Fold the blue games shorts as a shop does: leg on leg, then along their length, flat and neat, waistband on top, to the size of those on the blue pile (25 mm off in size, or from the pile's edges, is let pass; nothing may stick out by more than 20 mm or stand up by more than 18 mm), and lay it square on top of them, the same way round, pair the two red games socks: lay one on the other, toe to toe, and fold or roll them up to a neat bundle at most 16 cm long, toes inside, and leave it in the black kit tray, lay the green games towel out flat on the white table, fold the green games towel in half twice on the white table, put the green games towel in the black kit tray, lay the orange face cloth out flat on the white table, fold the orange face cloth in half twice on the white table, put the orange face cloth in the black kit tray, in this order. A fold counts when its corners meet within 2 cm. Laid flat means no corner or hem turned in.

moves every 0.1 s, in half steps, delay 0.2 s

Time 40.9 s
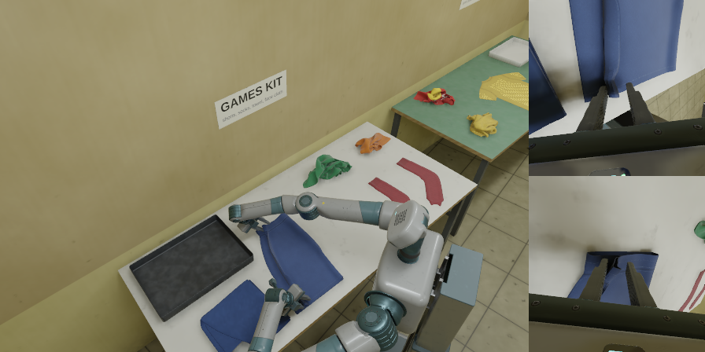C544 R477895565546582534565443550036e529819530 L520896458545582535565443549036e472834352

R505496498 L502498499
R505496498 L499498498
R505496498 L499496498
R502494495501500502500 L496496495
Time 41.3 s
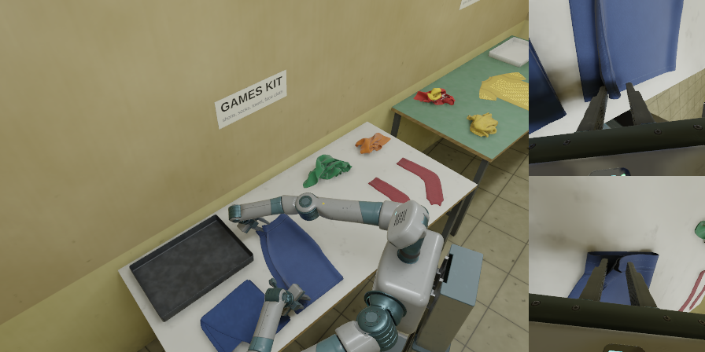C544 R477895565546582534565443550036e529819529 L519896458545582535565443550036e472834352

R499492492498500505500 L491494491
R492488486496500506500 L483490486
R485484482494500507500 L476486480
R481480478494500507500 L469484475
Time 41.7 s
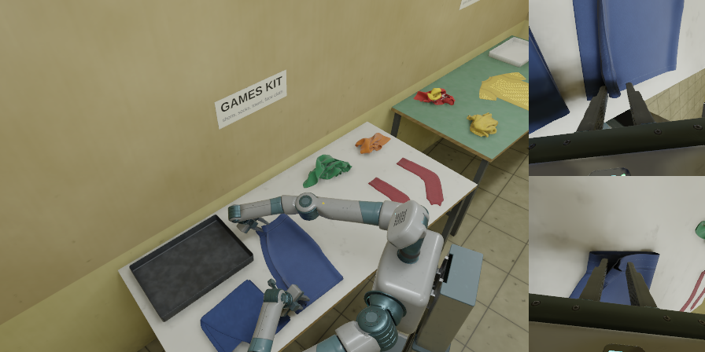C544 R476894564544583534566444550036e529818530 L518895456546582535565443550036e473833350

R483476477494500507500 L468482473
R486474480493500510500 L469478475
R490474483492500512500 L473476479495500504500
R494470487491500513500 L477470484493500510500
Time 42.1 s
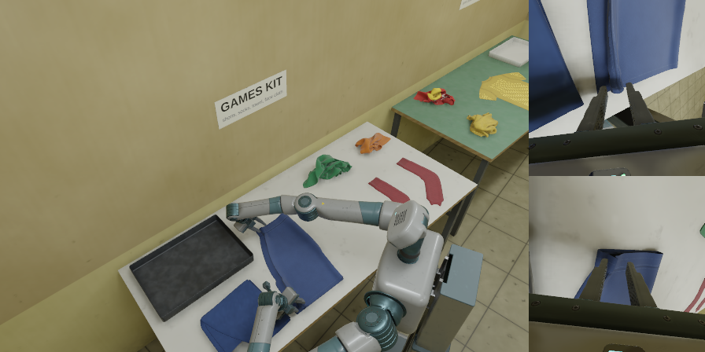C544 R472891561541585531568448552036e527817527 L513893453546582535565443550036e473831346

R496464486489500514500 L478466486492500512500
R499460483487500515500 L480460485491500513500
R501454482487500515500 L481452487490500511500
R502450484487500515500 L484446490490500511500
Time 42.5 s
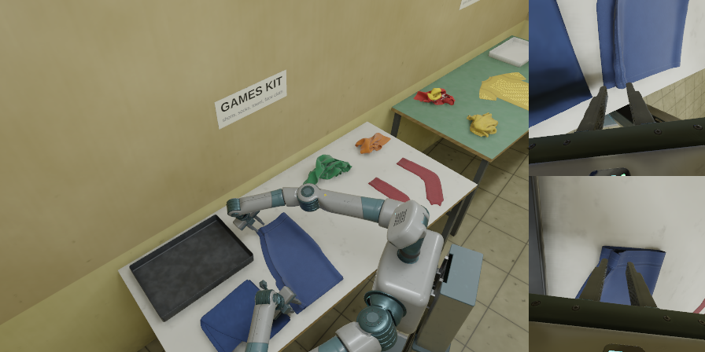C544 R470886558534590526572457555036e532810539 L508887449541586532568449552036e473825343

R502448486487500515500e528464549 L486442493490500511500
R503454488491502513500e521468537 L489450496492500510500e486462517
L495468498
hold
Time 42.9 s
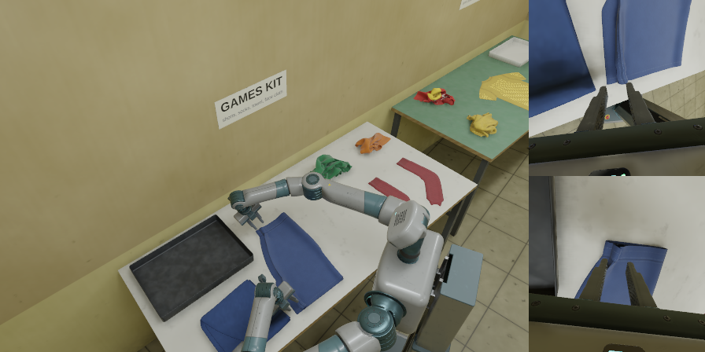C544 R470879556527594521575466557036e536805546 L505879448535589527571455554036e471820345

R504496498498500501500
hold
L502498499
hold
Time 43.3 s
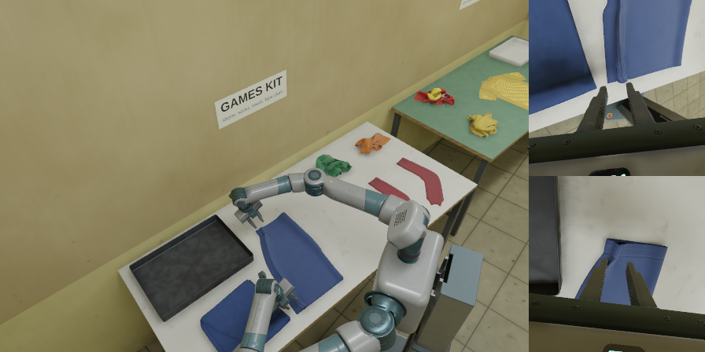C544 R470876555525595519576469557036e538802550 L504876448534591526572457555036e470817346

hold
R505498502 L503498503
hold
R503500503 L503498503
R503500503
hold
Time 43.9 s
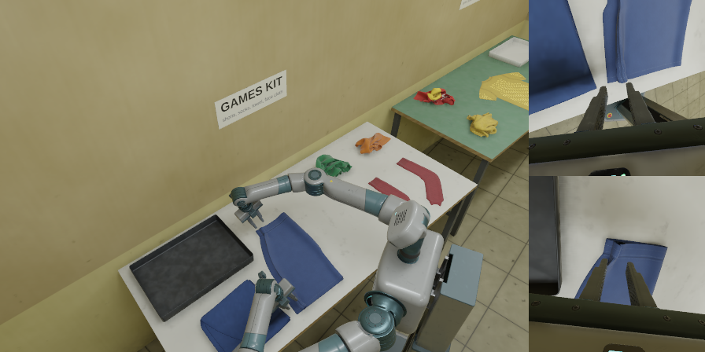C544 R470876555525595519576469557036e538802550 L504876448534591526572457555036e470817346

R504498500
hold
R504498500500500500464 L505498502500500500464
R506500504498500501500 L507500506499500503500
R508502507497500503500 L513504509496500506500
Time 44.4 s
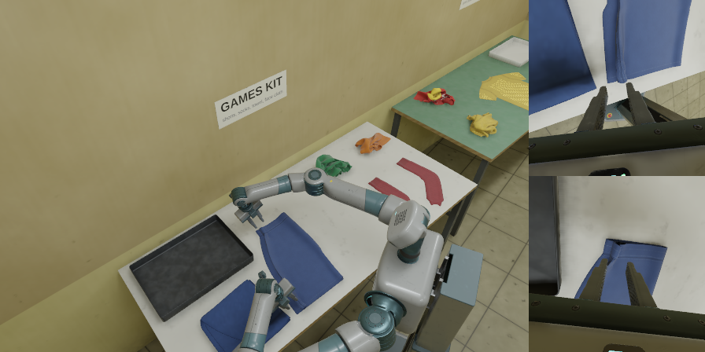C544 R470876555525595519576469557034e538803550 L504876448534591526572457555025e470817346

R511508515493500510500 L521510517492500512500
R514514522491500513500 L531518525488502517500
R519522529488500517500 L540526535483500521500
R523528531486500517500 L544532539480500524500
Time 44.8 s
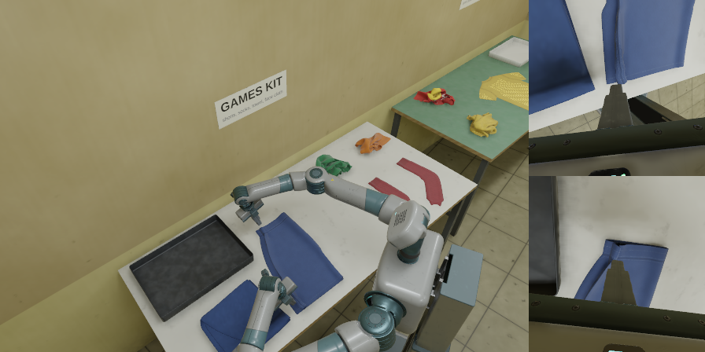C544 R471878557521596516577474558000e542803555 L507878450529593522574463556000e468817353

R523534531485500520500 L545538537479500527500
R524538529485500520500 L544540535479500527500
R529542524486500517500 L544544535483500525500
R530546524487500515500 L544546535484500523500
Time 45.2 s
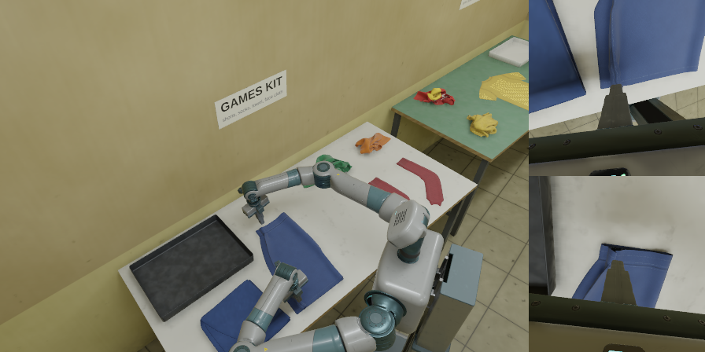C544 R474882562512599509579485560000e549805563 L513884455517598512578479559000e465818368

R530552522489500514500e549530540 L543552531487500519500
R528558518490500511500 L536554526488500517500
R518554511 L524552515492500512500
R511548504 L514546507
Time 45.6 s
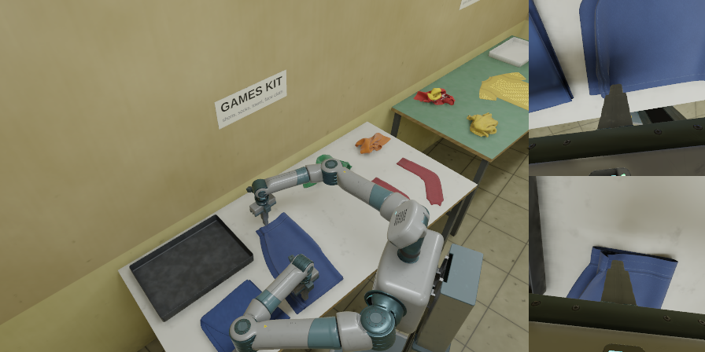C544 R479892566502600502580497560000e562812574 L521893462503600502580496560000e465824395

R504534498499500503500 L504536500
R501524497 L501524497
hold
L502504499
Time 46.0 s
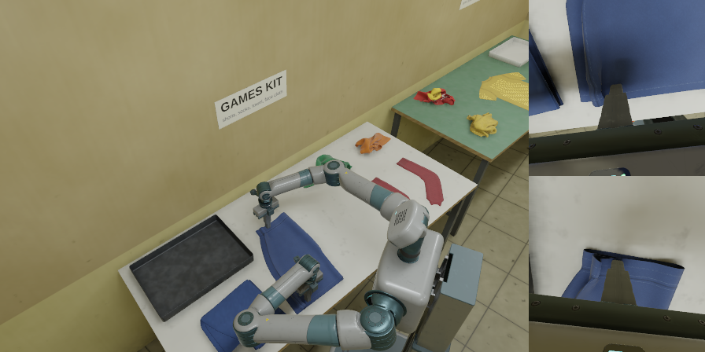C544 R480899567500600500580500561000e564815575 L522900463500600500580500561000e466828399

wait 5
R500498496 L501500497
hold
R500498496
hold
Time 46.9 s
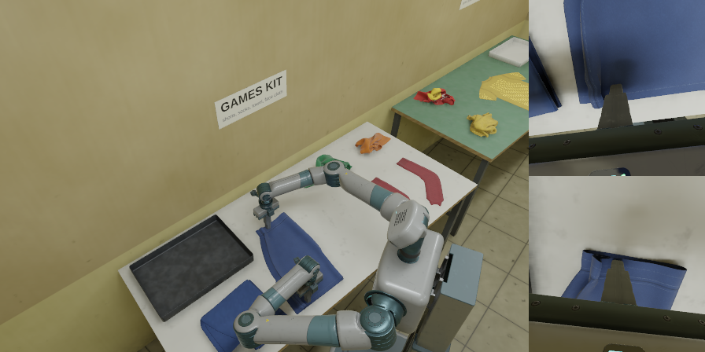C544 R480900567500600500580500560000e564816575 L522901463500600500580500560000e467829399

hold
R500498496 L498498496
R498498495 L495498494
R492498493 L491498491
R489498490 L485498487
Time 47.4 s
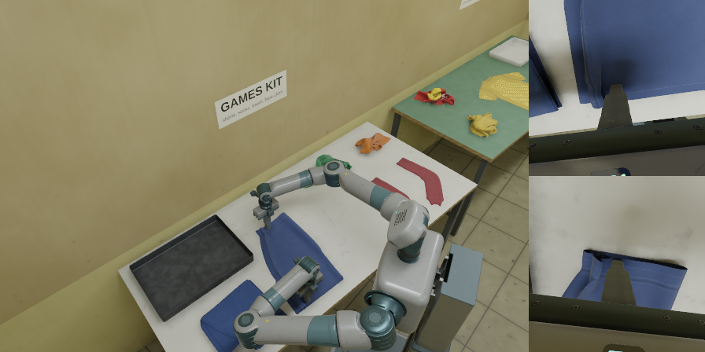C544 R480900567500600500580500560000e563816575 L522901463500600500580500560000e467829399

R484498485 L482498484
R484498483 L478498481
R482498484 L478500479e495486469
R481498482 L476500480
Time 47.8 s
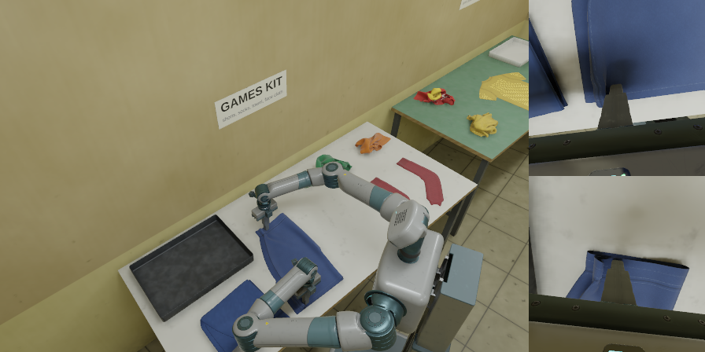C544 R477900565500600500580500560000e561817573 L519901460500600500580500560000e466828394

R481498482 L478500479
R481498482 L476498480
R481498482 L477498478
R482498484 L476498480
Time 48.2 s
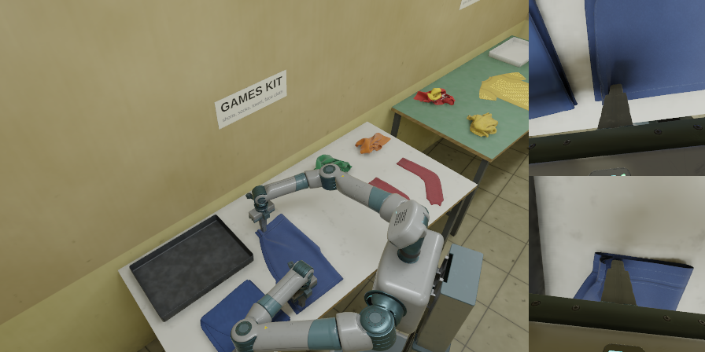C544 R474900563500600500580500560000e558817570 L515901457500600500580500560000e465826390

R484498485 L478498481
R485498487 L482498484
R489498490 L485498487
R494498492 L490500492
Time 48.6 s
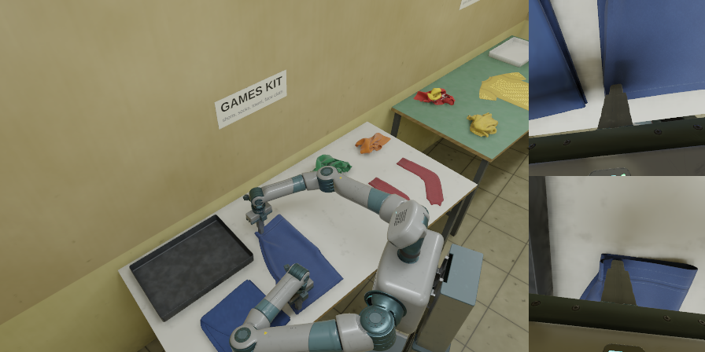C544 R471900560500600500580500560000e555817568 L511901454500600501580499560000e465825384

R498500495
hold
L501498497
hold
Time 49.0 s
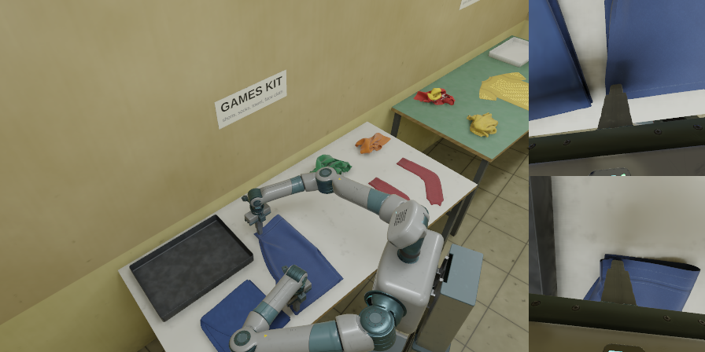C544 R470900559500600500580500560000e553817566 L509901453500600501580499560000e465824382

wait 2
R503498501
R505498502 L503500501
R509498505 L506500504
R511498506 L509500505
R514498511 L511498506
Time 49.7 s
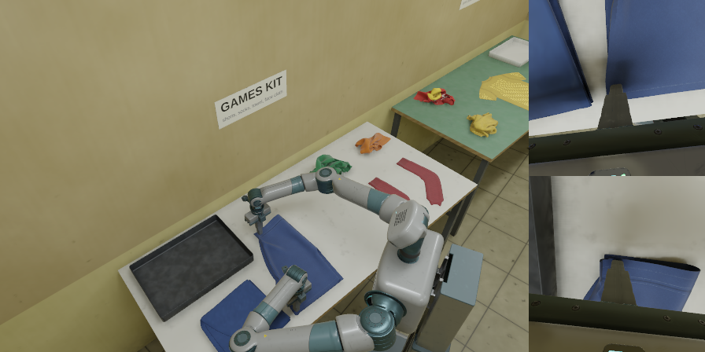C544 R470900559500600500580500561000e554817566 L510901453500600501580500560000e465825382

R517498512 L512498508
R517498514 L513498509
R517496512 L513496509
R513488509 L511488506
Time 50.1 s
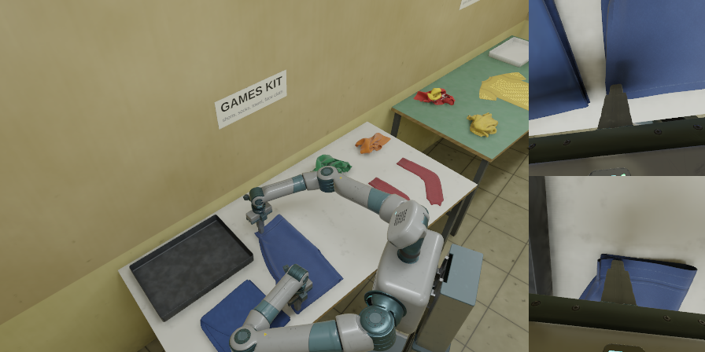C544 R472900561500600500580500560000e555817568 L511901454500600500580500560000e465825383

R510476507e504486505 L508476503
R505466502e496478502 L504466500
R504458500 L503460501
R505450496 L502452499
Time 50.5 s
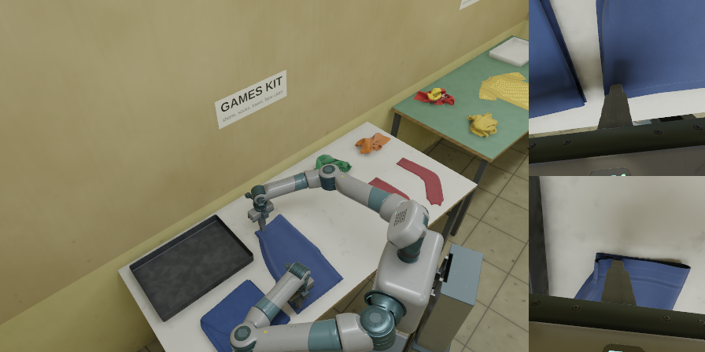C544 R474897563500600500580500560000e558815570 L512898455500600501580500560000e464823386

R506444495 L501444502
R506442495 L501442502
R506446495 L503448501
R505460496 L502460499
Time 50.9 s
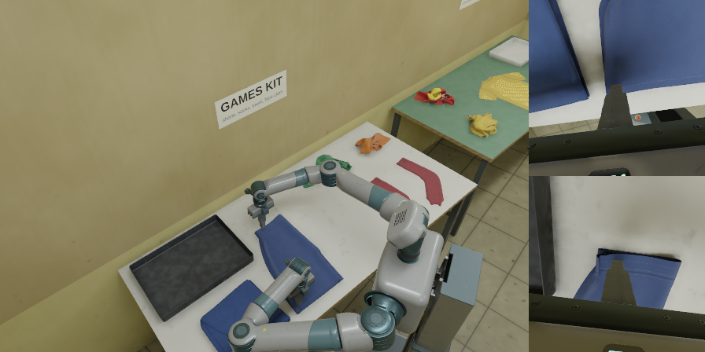C544 R474889562500600500580500560000e559811572 L512889456500600501580500560000e463818387

R503470497 L502474499
L502484499
L500492500
hold
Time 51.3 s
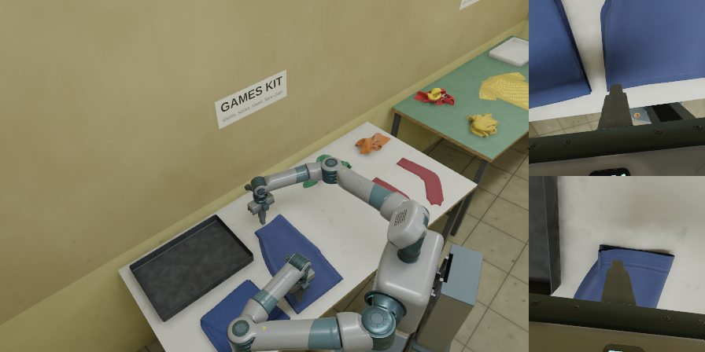C544 R475884562500600500580500560000e559808572 L512884456500600501580500560000e463815387

hold
hold
R496502495 L499504494
R489510490 L498512490
R477524482 L492528482
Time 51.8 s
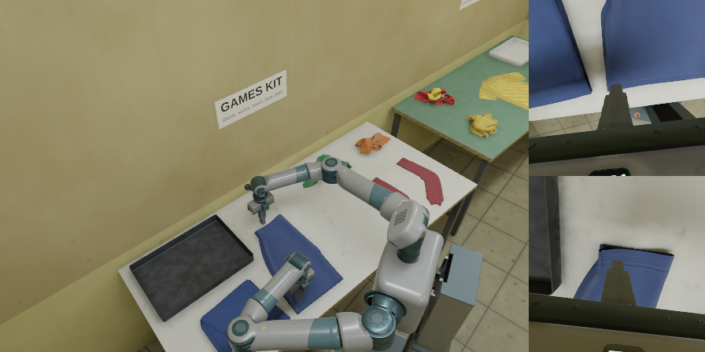C544 R474883562500600500580500560000e559808572 L512884456500600500580500560000e463814387

R466536478 L487540475
R466546478 L486548473
R469548481 L489552476e507526471
R483550488 L493550485
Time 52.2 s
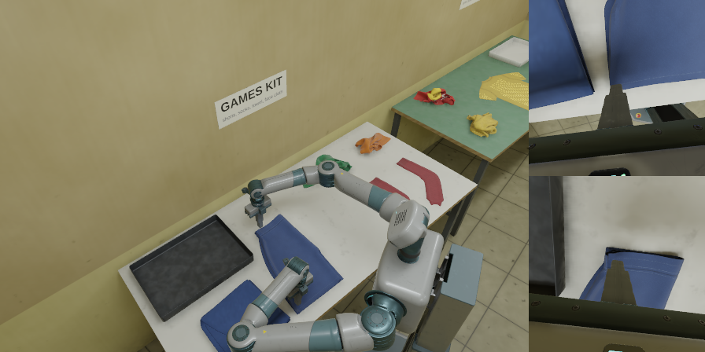C544 R470888559500600500580500560000e555810569 L511889453500600500580500560000e463817383

R493548494 L499548494
R500544500 L501542497
R502538499 L502536499
R502526499 L502526499
